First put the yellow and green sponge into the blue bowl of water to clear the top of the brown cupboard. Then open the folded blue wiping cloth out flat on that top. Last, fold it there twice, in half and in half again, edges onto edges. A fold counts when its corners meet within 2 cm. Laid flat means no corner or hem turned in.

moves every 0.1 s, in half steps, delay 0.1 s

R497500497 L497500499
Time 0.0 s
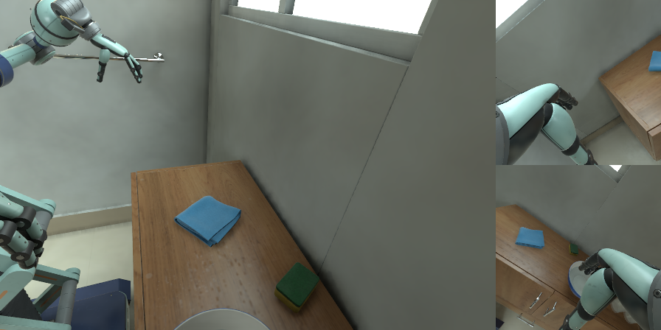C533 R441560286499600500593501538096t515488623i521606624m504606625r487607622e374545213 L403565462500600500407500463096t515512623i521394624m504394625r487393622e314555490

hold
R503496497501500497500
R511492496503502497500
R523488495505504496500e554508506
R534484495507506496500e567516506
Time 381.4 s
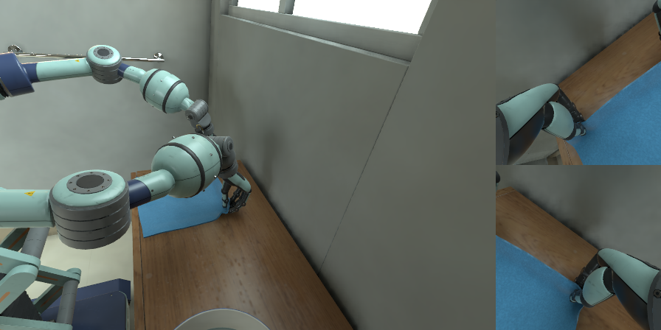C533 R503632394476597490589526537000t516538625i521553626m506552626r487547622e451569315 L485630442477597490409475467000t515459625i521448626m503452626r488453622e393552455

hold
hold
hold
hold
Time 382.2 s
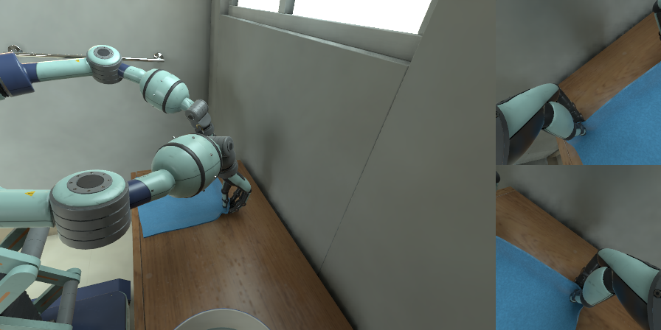C533 R503632394476597490589526537000t516538625i521553626m506552626r487547622e451569315 L485630442477597490409475467000t515459625i521448626m503452626r488453622e393552455

hold
hold
hold
hold
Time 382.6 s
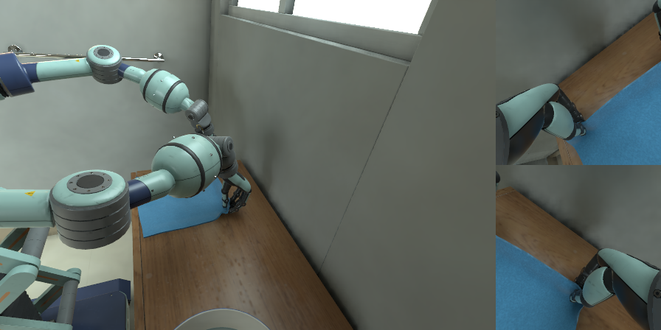C533 R503632394476597490589526537000t516538625i521553626m506552626r487547622e451569315 L485630442477597490409475467000t515459625i521448626m503452626r488453622e393552455

hold
hold
hold
hold
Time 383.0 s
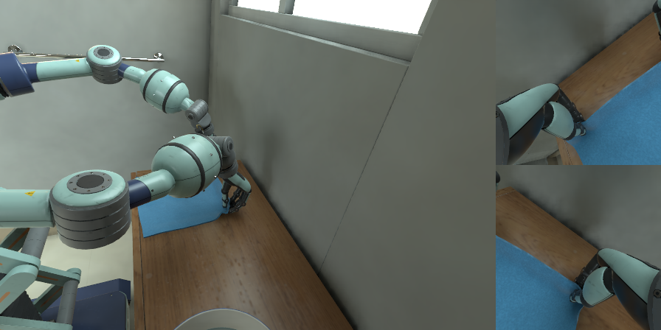C533 R503632394476597490589526537000t516538625i521553626m506552626r487547622e451569315 L485630442477597490409475467000t515459625i521448626m503452626r488453622e393552455

R500496500501500496500t504537481i498478490m499489494r500503500 L500496500501500497500t504465481i498520490m502510494r499497500
R503496501504500492500t501513494i500499498m498506499r499516502 L505496503504500492500t501489494i500498499m500491499r499488502
R504496501503500491500t499481500i500527501m498523501r497534502 L507496502505500490500t500522501i500472502m499471501r499465502
R504498501503500491500t499466500i500535500m498534500r500537500 L507496502503500491500t499538500i499469500m498460500r500466501
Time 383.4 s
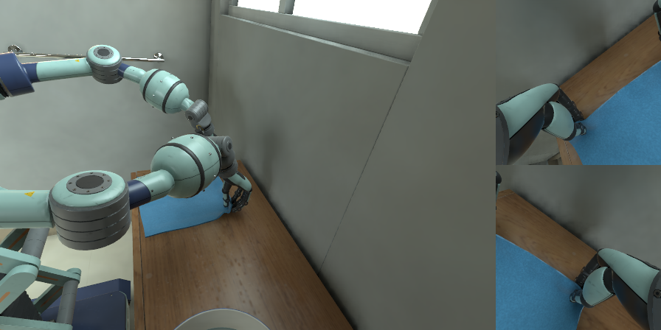C533 R504632394479597491590522537002t516538625i521555626m505556626r487556623e451569315 L486630442480598492408479466000t517457624i522444627m506446626r487445623e393552455

R505496503503500491500t499462500i499532499m499529499r501525498 L507496502503500491500t499541501i499468498m499468499r501473498
R504496501504500492500t500479499i500515498r502513498 L506496504503500491500t499522499i500484498m500485498
R504496501504500492500t500494499 L506496504503500491500r501494498
R504496501503502491500 L505496503503500491500
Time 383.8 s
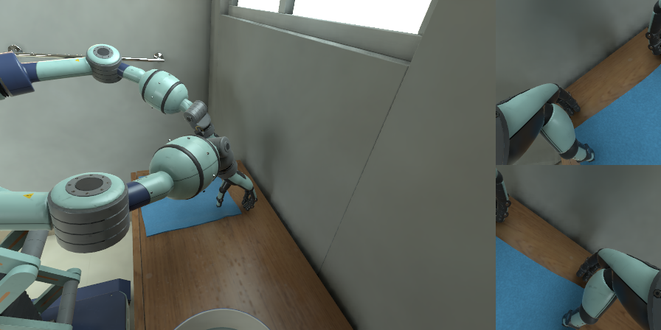C533 R506632395485599494591516538070t515504625i521589626m504588625r487589622e452569314 L489630443487599494407485466071t515496625i521410626m504410625r487412622e392552455

R504496501503500491500 L505498503506500492500t500499500i500501500
R504496501505500490500e497506516 L505496503506500492500t500499500
R504496501505500490500 L507496502503500491500
R505492503504500492500 L506492500503500491500
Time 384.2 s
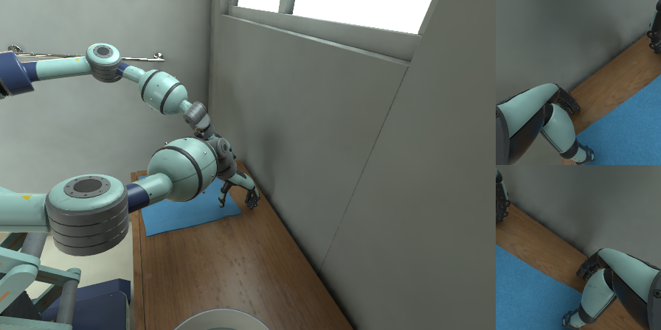C533 R508631396492600497592509538070t515504624i521589626m504589625r487590622e452569312 L491629444493600497406492466070t515496625i521411626m504410625r488410621e392551455

R505480503502500493500 L503480501504500492500
R503458501502500493500 L498456501504500492500
R486438494505500490500 L479438494503500491500e487488513
R463432484506500487500e504472473 L457432482505500488500e471476526
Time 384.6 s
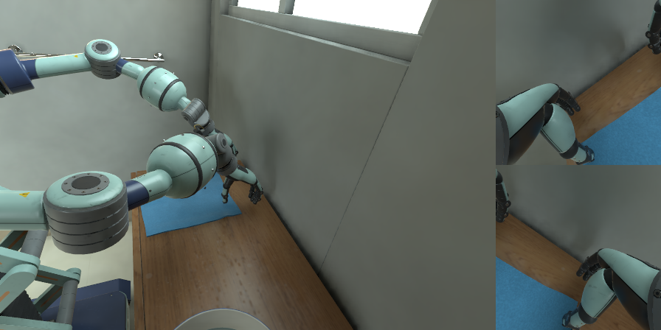C533 R510626397497600499593503538070t515504625i521589626m504589625r487590622e452567311 L493624445499600500406499466070t515496624i521411626m504410625r488410621e391549456

R435444475504500486500 L432444471504500486500
R416460466505500488500 L415460464505500488500
R408474462505500490500 L406474461505500488500
R408476462503500491500e499494456 L407476460505500490500e462480525
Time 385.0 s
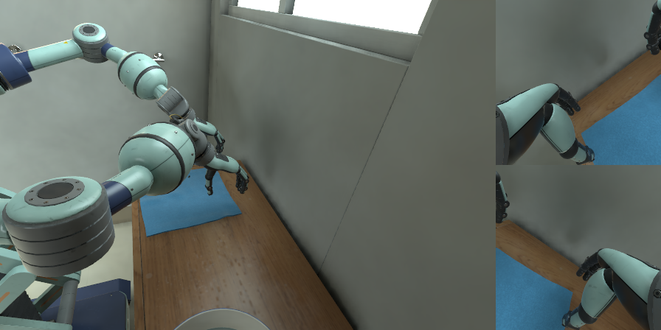C533 R496615391507600503592492538070t515504625i521589626m504589625r487590622e453561299 L479613439508600503406509466070t515496624i521411626m504410625r488410621e380540464

R409478464503500491500e497492465 L410476462503500491500e466482519
R416480466503500491500e498494473 L415478464503500491500e470488518
R434484473502500493500 L433484473503500495500e483496512
R455488483 L454490481501500497500e495500504
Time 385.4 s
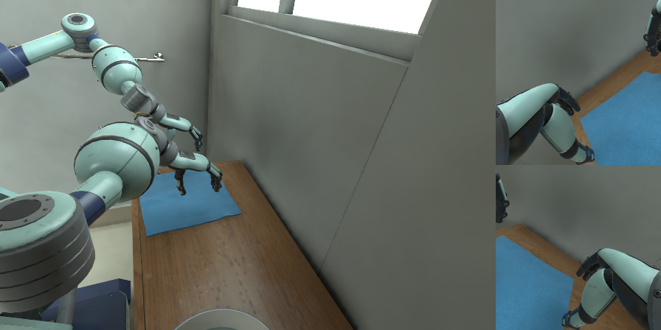C533 R479611384515599507591483537070t515504625i521589626m504589625r487590622e452558288 L461609432517598506408518466070t515496624i521411626m504410625r488410621e370534471

R476496491500500500500 L478496490
hold
L497500499
hold
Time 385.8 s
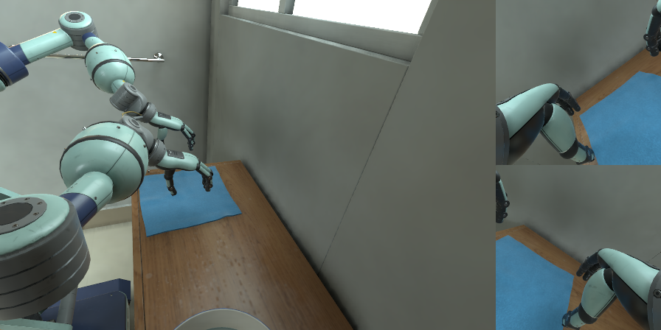C533 R475610382516598507591483537070t515504625i521589626m504589625r487590622e452558286 L457608430517598507408518466070t515496624i521411626m504410625r488410621e367533472

hold
hold
hold
hold
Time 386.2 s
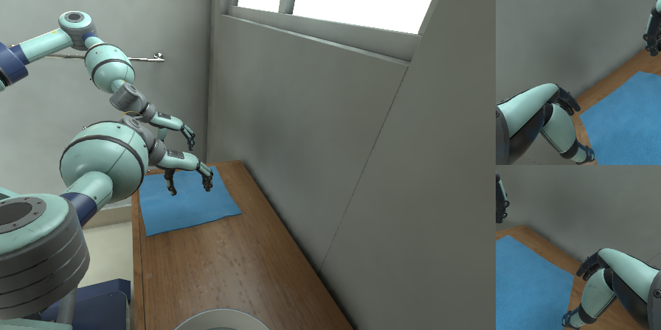C533 R475610382516599507591483537070t515504625i521589626m504589625r487590622e452558286 L457608430517598507408518466070t515496624i521411626m504410625r488410621e367533472

hold
hold
hold
hold
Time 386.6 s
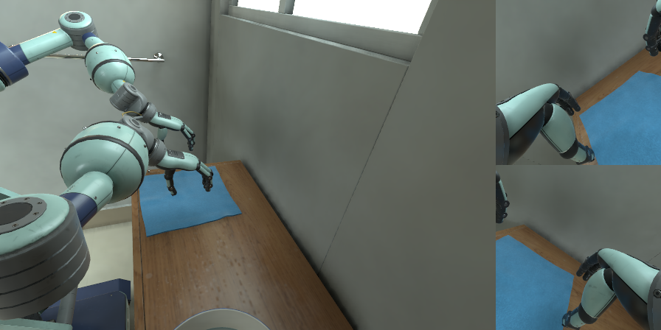C533 R475610382516599507591483537070t515504625i521589626m504589625r487590622e452558286 L457608430517598507408518466070t515496624i521411626m504410625r488410621e367533472

hold
hold
hold
hold
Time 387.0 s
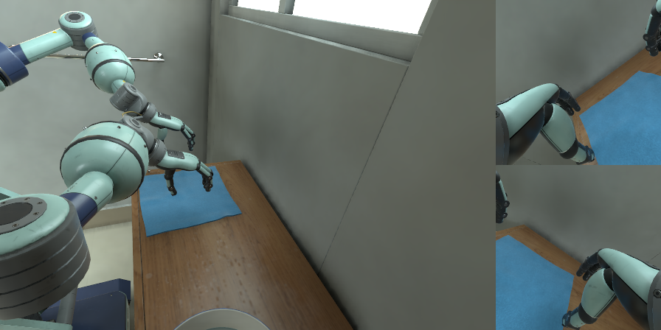C533 R475610382516599507591483537070t515504625i521589626m504589625r487590622e452558286 L457608430517598507408518466070t515496624i521411626m504410625r488410621e367533472

R492520494501500496500 L491522490501498496500
R486546490501500491500 L484546482504496492500
R481570485503500489500 L479570475503496491500
R481580485505500488500 L481576473503496491500e543560490
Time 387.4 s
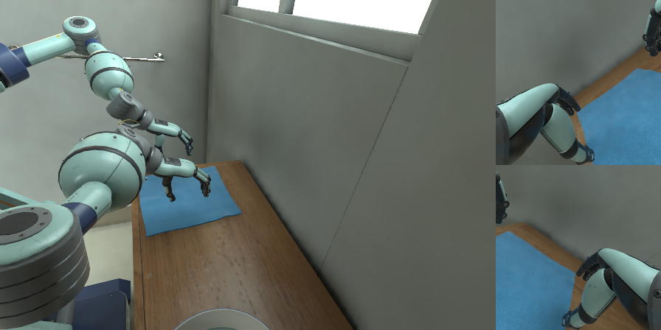C533 R474616381520598508590479537070t515504625i521589626m504589625r487590622e452561286 L456614428520598508409522465070t515496624i521411626m504410625r488410621e370536472

R486572488504500492500 L483572480502496493500e540552487
R492554494 L491556490
R497536497 L494538496
R497526499 L497526499e509536501
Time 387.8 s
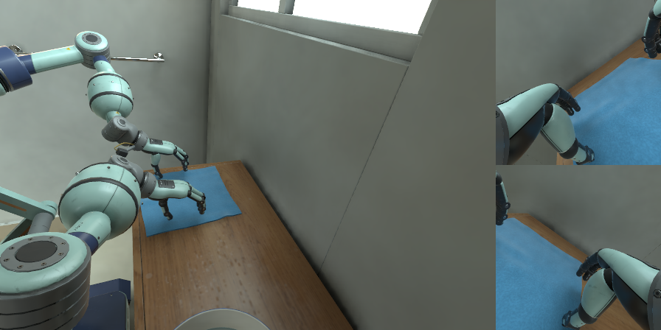C533 R472630379524597510589474537070t515504625i521589626m504589625r487590622e452570285 L454628425524597510411526463070t515496624i521411626m504410625r488410621e376546471

R498512501 L497512499
hold
hold
R497502499
